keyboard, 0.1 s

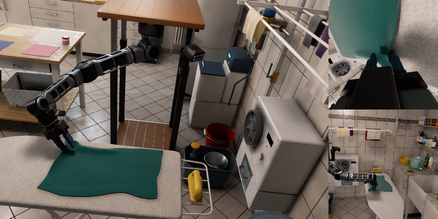R -345 856 908, 53 83 -16, -84 54 0, 42. Camera 1769, 6 55 83, 99 -11 0

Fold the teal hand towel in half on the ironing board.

> a1 f1 x40
